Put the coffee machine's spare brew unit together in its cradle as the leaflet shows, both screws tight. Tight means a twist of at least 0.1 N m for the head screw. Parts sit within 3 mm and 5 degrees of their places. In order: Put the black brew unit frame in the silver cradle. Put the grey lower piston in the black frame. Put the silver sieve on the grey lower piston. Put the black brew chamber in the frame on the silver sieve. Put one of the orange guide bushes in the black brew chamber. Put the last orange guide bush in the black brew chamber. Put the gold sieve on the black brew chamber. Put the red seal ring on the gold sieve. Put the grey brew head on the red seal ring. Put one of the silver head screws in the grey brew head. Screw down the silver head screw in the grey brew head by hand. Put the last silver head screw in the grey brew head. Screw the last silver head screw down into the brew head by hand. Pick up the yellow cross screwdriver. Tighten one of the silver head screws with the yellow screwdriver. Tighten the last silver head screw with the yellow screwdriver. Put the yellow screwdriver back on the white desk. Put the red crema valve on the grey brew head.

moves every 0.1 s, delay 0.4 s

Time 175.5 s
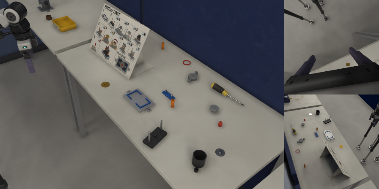C542 R382678496500600500467500594110e302662501

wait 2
R500501500e499499500
Re498497500
Re497495500
Re497495500
Re497494500
Re496493499
Re496493499
Re497494499
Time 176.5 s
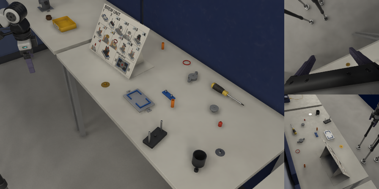C542 R382678496500600500467500594110e301661501

R500499500e498495500
Re498495499
hold
hold
Re500499500
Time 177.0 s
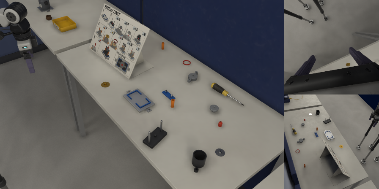C542 R382679496500600500467500594110e300658501

hold
hold
hold
B501500500
B507500500
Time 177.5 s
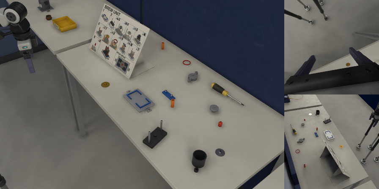C542 R382678496500600500467500594110e299656500

B518499500
B531499500
B543498500
B553498500
B561498500
B567498500
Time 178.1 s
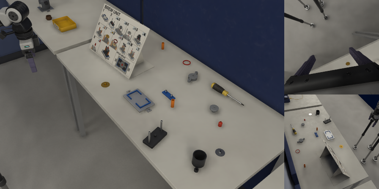C542 R385678497500600500467500594110e302656501

B570498500
B572498500
B571498500
B568497500
B563497500
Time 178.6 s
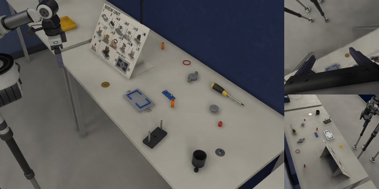C542 R413678506500600500467500594110e327656509

B556498500
B547499500
B536499500
B525499500
B513499500
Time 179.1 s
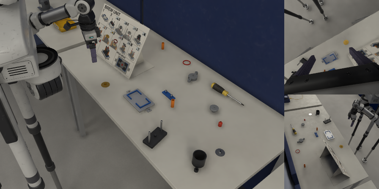C542 R446678515500600500467500594110e361656519

hold
hold
hold
hold
hold
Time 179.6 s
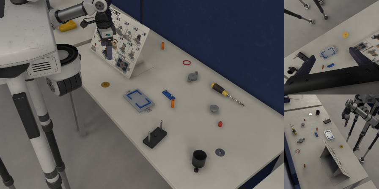C542 R460678520499600500467500594110e377656524

hold
hold
R510505494500499500500e502488501
R522510488500497500464e509473503
R536517478500495500500e519457506
R545523471500493500500e535465515
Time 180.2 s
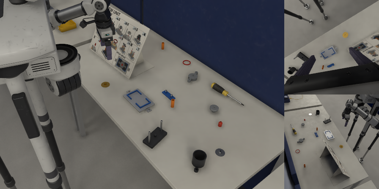C542 R459678519500600500467500594110e376656524

R550526464500490500500e550474522
R553527460500489499500e562483524
R551526458500488499500e566487522
R548528456500488499500e571499520
R544529453500487499500e573503515
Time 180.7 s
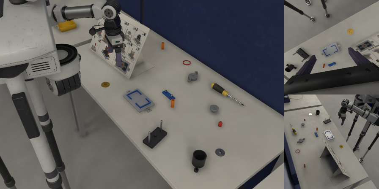C542 R471684512499600500461500592097e384643527

R541531448499487499500e576502508
R536531444499487499500
R532530442500488499500
R527528442500489499500
R524527445500490500500
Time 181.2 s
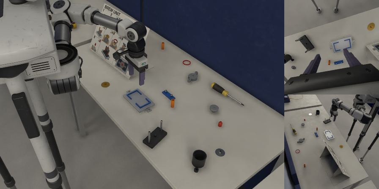C542 R495698491499600500443499582074e418638537

R518526455499492500500
R513524466499495499500
R508521479499497499500
R505517488
R503513495
